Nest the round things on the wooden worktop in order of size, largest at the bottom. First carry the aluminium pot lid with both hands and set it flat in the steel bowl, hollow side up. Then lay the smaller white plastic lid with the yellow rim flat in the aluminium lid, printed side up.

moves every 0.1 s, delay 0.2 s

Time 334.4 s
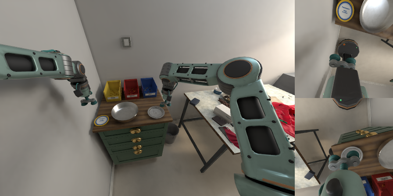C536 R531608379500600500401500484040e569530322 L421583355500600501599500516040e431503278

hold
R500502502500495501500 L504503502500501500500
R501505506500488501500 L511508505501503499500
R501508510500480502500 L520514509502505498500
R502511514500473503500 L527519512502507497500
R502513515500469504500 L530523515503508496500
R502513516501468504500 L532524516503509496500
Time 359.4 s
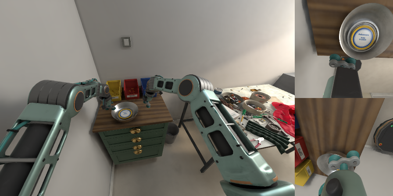C536 R498625401478597511551522416040e543545328 L432623388501599516600500495040e439539307

done
